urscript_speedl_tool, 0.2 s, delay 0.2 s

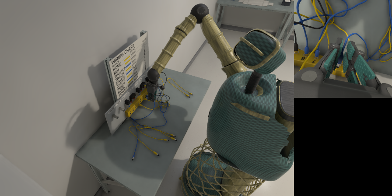R -5 965 983, -7 100 3, -47 -1 -88, 13. Base. Camera 1109, -3 70 71, 100 5 0

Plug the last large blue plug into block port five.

speedl(in_tool([-0.088, -0.005, 0.101, -0.03, -0.02, 0.03]), a=5)
rq_move(240)
set_base([0.000, 0.000, 0.00])
